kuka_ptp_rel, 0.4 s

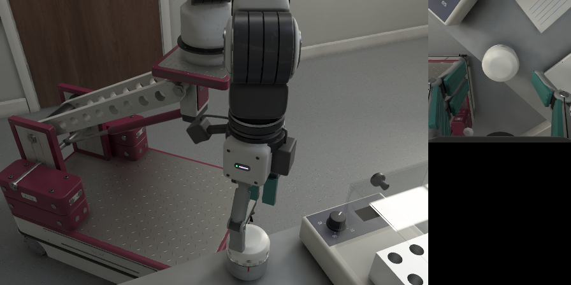R joints 53 49 -14 72 12 61 -69, 610 -560 102, 0 0 -100, 0 -100 0, 86. Torso joints 355. Camera 725 -945 521, -32 74 -59, 92 39 -1

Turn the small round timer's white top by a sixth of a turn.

PTP_REL {A1 0.03, A2 0.41, A3 0.10, A4 0.17, A5 0.06, A6 -0.58, A7 -0.02}
